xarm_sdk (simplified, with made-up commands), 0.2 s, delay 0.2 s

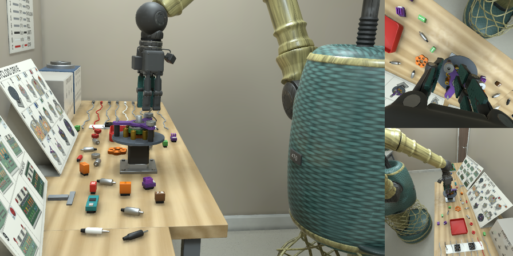R 556 -219 178, 1 0 -100, -23 97 0, 36. Camera 667 894 375, -21 -95 -23, -98 20 5
arm.set_servo_cartesian([556.4, -218.6, 177.5, -179.7, 0.5, -166.8])
arm.set_gripper_position(276)

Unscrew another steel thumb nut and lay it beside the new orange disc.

arm.set_servo_cartesian([555.9, -220.0, 174.5, -179.9, 0.5, -166.6])
